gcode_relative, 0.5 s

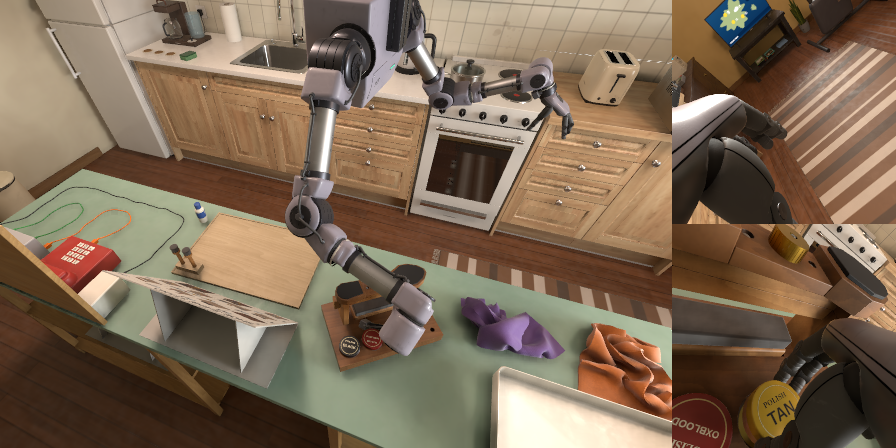R 339 -465 63, -1 1 -100, -7 100 1, 48, tips 15 12 124, 23 75 126, 5 76 125, -12 43 56, -28 40 51. L 592 425 256, 0 0 -100, -100 0 0, 96, tips 15 12 123, 26 -105 124, 5 -106 125, -16 -106 122, -40 -102 103. Base. Camera 386 -895 892, -32 61 -72, 89 45 -1

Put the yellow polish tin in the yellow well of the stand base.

T1 G91 G1 X-1.1 Y0.0 Z-1.3 A0.0 B0.0 C0.0 S33.5
